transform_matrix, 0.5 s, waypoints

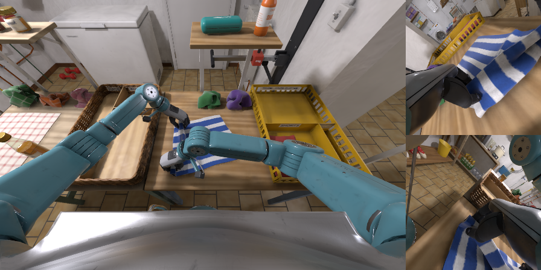R 308 114 45, 0 0 -100, 0 100 0, 3, tips 16 41 123, 21 58 125, 5 59 125. L 525 111 35, 1 1 -100, 0 100 1, 5, tips 16 -38 123, 20 -58 125, 5 -58 125. Base. Head 0 57. Camera 127 0 581, 54 0 -84, 0 -100 0
right matrix: -1.000 -0.003 -0.002 0.308 -0.003 1.000 -0.004 0.114 0.002 -0.004 -1.000 0.045; gripper: 0.003; thumb: 0.016 0.041 0.123; index: 0.021 0.058 0.125; middle: 0.005 0.059 0.125
left matrix: -1.000 -0.003 0.006 0.525 -0.003 1.000 0.012 0.111 -0.006 0.012 -1.000 0.035; gripper: 0.005; thumb: 0.016 -0.038 0.123; index: 0.020 -0.058 0.125; middle: 0.005 -0.058 0.125
base: 0.000 0.000 0.000
head: 0.001 1.000

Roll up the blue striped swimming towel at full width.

right matrix: -1.000 -0.003 -0.001 0.307 -0.003 1.000 -0.004 0.135 0.001 -0.004 -1.000 0.054; gripper: 0.000; thumb: 0.017 0.051 0.119; index: 0.020 0.050 0.122; middle: 0.005 0.056 0.123
left matrix: -1.000 -0.003 0.006 0.526 -0.003 1.000 0.006 0.119 -0.006 0.006 -1.000 0.051; gripper: 0.000; thumb: 0.017 -0.051 0.119; index: 0.020 -0.049 0.122; middle: 0.005 -0.053 0.123
